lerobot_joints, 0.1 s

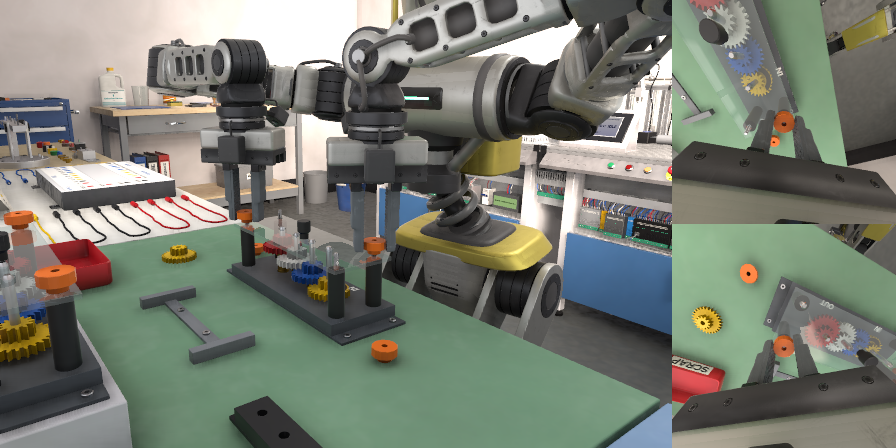R joints 100 38 -91 120 -80 91 -125, 354 -109 99, 0 0 -100, -44 90 0, 26. L joints 123 37 -115 124 110 -73 124, 340 122 100, 0 0 -100, -73 69 0, 26. Torso joints 304. Base. Camera 817 516 285, -70 -67 -26, -69 72 0
{"right_j1.pos": 100.2, "right_j2.pos": 38.3, "right_j3.pos": -90.9, "right_j4.pos": 119.8, "right_j5.pos": -80.4, "right_j6.pos": 90.6, "right_j7.pos": -124.9, "right_grip.pos": 24, "left_j1.pos": 123.2, "left_j2.pos": 37.4, "left_j3.pos": -115.4, "left_j4.pos": 123.8, "left_j5.pos": 110.0, "left_j6.pos": -73.1, "left_j7.pos": 124.2, "left_grip.pos": 24, "t1.pos": 303.9, "forward.pos": 0.0, "left.pos": 0.0, "turn_left.pos": 0.0}

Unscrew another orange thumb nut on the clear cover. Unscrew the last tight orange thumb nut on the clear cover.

{"right_j1.pos": 98.6, "right_j2.pos": 38.4, "right_j3.pos": -89.2, "right_j4.pos": 119.8, "right_j5.pos": -81.1, "right_j6.pos": 91.8, "right_j7.pos": -151.2, "right_grip.pos": 0, "left_j1.pos": 125.8, "left_j2.pos": 36.3, "left_j3.pos": -118.4, "left_j4.pos": 123.9, "left_j5.pos": 111.4, "left_j6.pos": -70.7, "left_j7.pos": 149.4, "left_grip.pos": 0, "t1.pos": 304.5, "forward.pos": 0.0, "left.pos": 0.1, "turn_left.pos": 0.0}
